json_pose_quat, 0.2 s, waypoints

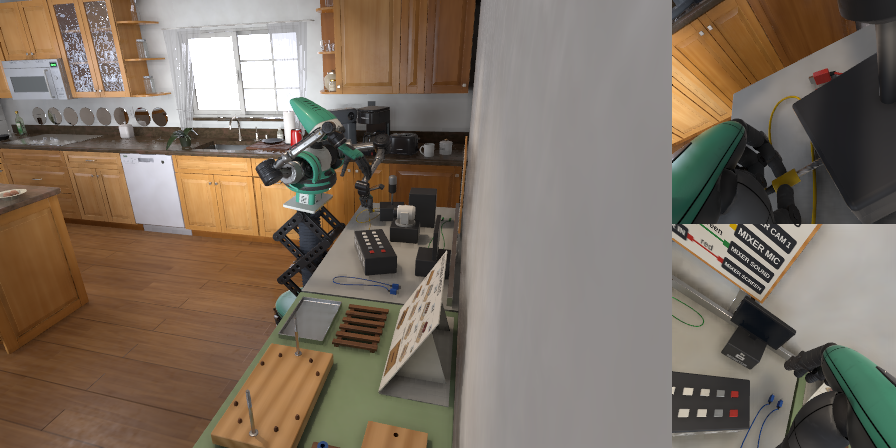R 406 -436 420, 0 0 -100, 100 0 0, 96, tips 15 -12 123, 21 106 124, 4 106 125, -13 107 122, -28 104 102. L 307 127 36, 15 4 -99, 24 -97 0, 1, tips 18 -35 105, 18 -57 108, 7 -45 62, -10 -43 55, -22 -42 51. Base. Camera 950 -2034 899, -34 86 -38, 93 36 -3
{"right": {"position": [0.406, -0.436, 0.420], "rotation": [0.001, 0.707, 0.707, 0.001], "gripper": 0.096, "thumb": [0.015, -0.012, 0.123], "index": [0.021, 0.106, 0.124], "middle": [0.004, 0.106, 0.125], "ring": [-0.013, 0.107, 0.122], "little": [-0.028, 0.104, 0.102]}, "left": {"position": [0.307, 0.127, 0.036], "rotation": [0.009, -0.989, -0.123, -0.078], "gripper": 0.001, "thumb": [0.018, -0.035, 0.105], "index": [0.018, -0.057, 0.108], "middle": [0.007, -0.045, 0.062], "ring": [-0.010, -0.043, 0.055], "little": [-0.022, -0.042, 0.051]}, "base": [0.000, 0.000, 0.000]}

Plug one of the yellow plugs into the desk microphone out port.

{"right": {"position": [0.408, -0.435, 0.420], "rotation": [0.000, 0.707, 0.707, 0.001]}, "left": {"position": [0.298, 0.124, 0.035], "gripper": 0.000, "thumb": [0.020, -0.047, 0.099], "index": [0.021, -0.043, 0.099], "ring": [-0.010, -0.043, 0.056], "little": [-0.021, -0.041, 0.051]}}
